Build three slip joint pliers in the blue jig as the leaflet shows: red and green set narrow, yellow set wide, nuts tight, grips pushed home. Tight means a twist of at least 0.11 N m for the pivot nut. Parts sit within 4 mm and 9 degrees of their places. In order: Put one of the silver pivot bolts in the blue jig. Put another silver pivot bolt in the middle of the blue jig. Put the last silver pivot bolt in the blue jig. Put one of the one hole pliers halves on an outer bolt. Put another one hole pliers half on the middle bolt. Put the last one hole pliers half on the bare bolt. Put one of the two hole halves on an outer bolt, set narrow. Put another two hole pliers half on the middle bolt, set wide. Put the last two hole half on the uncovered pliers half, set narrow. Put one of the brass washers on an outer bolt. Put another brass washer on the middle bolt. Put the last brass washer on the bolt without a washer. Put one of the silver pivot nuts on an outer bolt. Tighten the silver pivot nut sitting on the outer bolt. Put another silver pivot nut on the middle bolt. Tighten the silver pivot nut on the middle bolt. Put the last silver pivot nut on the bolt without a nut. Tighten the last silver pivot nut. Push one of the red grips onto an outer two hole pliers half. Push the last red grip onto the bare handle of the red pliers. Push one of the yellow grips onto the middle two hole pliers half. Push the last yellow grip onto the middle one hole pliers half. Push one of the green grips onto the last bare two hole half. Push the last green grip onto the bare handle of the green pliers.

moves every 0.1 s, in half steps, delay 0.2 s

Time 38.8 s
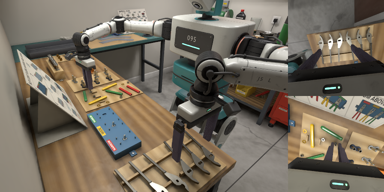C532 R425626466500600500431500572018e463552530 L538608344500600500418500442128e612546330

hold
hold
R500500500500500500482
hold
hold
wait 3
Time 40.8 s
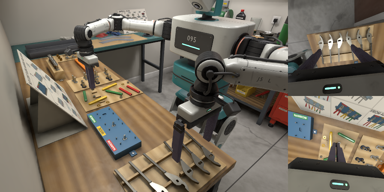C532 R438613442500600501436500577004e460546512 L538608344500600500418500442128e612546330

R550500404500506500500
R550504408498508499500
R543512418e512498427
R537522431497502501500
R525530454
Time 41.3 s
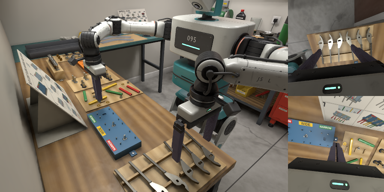C532 R452614416501600501442500581004e461547489 L538608344500600500418500442128e612546330

R512536477
R503524492
hold
hold
hold
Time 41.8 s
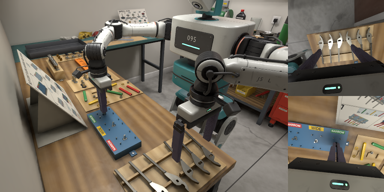C532 R456621408500600500442500582004e462550483 L538608344500600500418500442128e612546330

R500500500
R500502500
R500506500
R500508500
R500508500
R500508500
hold
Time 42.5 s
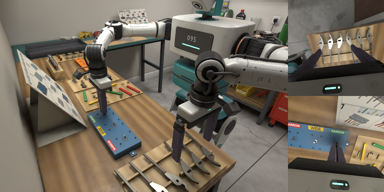C532 R456622408500600499442501582004e462550483 L538608344500600500418500442128e612546330

hold
hold
R500500500500500500515
R500500500500500500514
hold
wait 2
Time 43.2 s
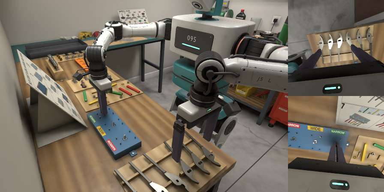C532 R456623408500600499442501582019e462551483 L538608344500600500418500442128e612546330

hold
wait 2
R499476504 L478500490500498500460
R500452512 L451500480500498500460
R492452538 L430500471500496500460
R487464568 L416500464499494502500
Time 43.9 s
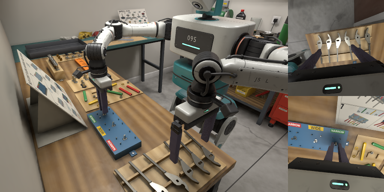C532 R456616410500600499442501582018e462548484 L531608341500600501419501441128e607546330

R482478586e487484582 L410500463497492501500
R482490593 L411500461497492501460
R481498595 L411502461499492502460
R481500595503500499500 L412504462498492503460
R482502598 L419512464498494503469
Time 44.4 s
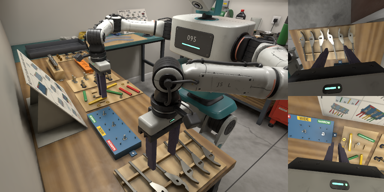C532 R452612432500600499442501582018e459546507 L509609331501600501423502436047e583546333

R482500598 L430524469496494502500
R482500598e520502587 L446538477497494501500
R481500595e524500580 L462544482499496502500
R482500593 L479546489
R484500590 L490540493
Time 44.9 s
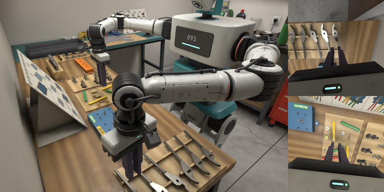C532 R447612459500600499442500582018e464547532 L492616324501600501427501432016e564549342

R486500572 L495522497
R492500549
R495500526 L500502500
hold
hold
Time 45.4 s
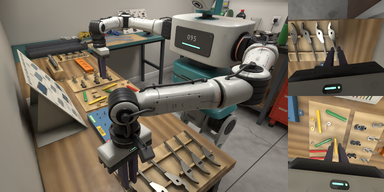C532 R444612476500600500442500581018e471549546 L490622323500600500427500432016e563552343

hold
L503512502
L505526503
L504530501
L503524499
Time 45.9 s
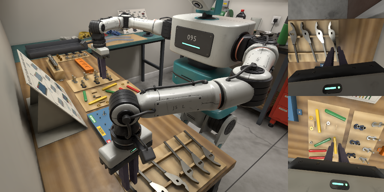C532 R444612476500600500442500582018e471549546 L491625324500600500427500432016e564554343

L500514500
hold
hold
L500500500
L500500500500500500484
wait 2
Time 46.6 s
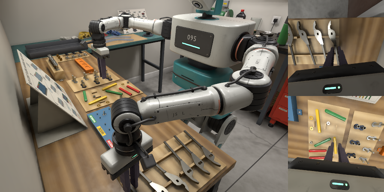C532 R443612476500600500442500582018e471549546 L491628324500600500427500432016e564556343

hold
hold
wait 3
L499472504500502500500e502480497
L497444512500506500500e501468498
L490442541500518500500e502468501
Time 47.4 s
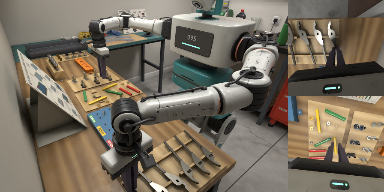C532 R443612476500600500442500582018e471549546 L491626324500600500426500432007e564554342

L483458575500534500500
L477478595498546499500
L475490605501552498500
L475498608501556498500
L474500607502556501500e468494524
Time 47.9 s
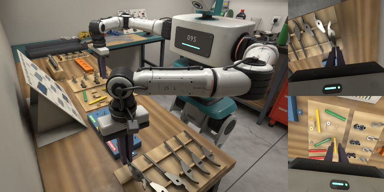C532 R443612476500600500442500582018e471549546 L486616345500600499408500461007e561549344

L474498607502556501500
L474498607500556500500
L475500608500556500500
L474500607502556501500
L474500607502554501500e455496552
